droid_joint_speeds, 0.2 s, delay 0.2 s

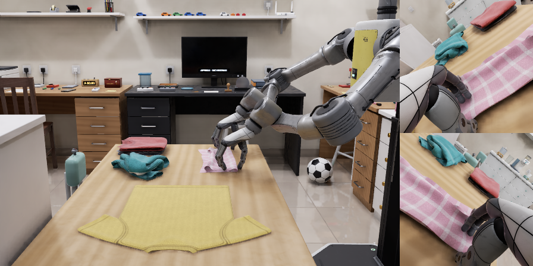R joints 48 43 -77 111 16 -72 85, 617 -113 777, 3 0 -100, 100 6 3, 40, tips 14 23 134, 25 79 135, 7 79 135, -11 80 131. L joints 44 44 -74 113 15 -78 89, 604 135 777, 3 0 -100, -100 -6 -3, 40, tips 14 -23 134, 25 -78 135, 6 -79 135, -11 -80 131. Torso joints 705. Base. Camera 679 1485 1222, 3 -97 -24, -100 -3 0

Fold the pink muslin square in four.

[-0.02, 0.01, 0.00, 0.03, -0.02, -0.02, 0.01, 0.71, 0.003, 0.041, -0.008, 0.000, -0.019, -0.005, 0.000, -0.010, -0.005, 0.000, -0.007, 0.000, -0.02, 0.01, 0.00, 0.04, -0.02, -0.02, 0.01, 0.70, 0.003, -0.039, -0.007, 0.000, 0.016, 0.000, 0.000, 0.008, 0.000, 0.000, 0.007, 0.000, 0.000, 0.000, 0.000, 0.00]
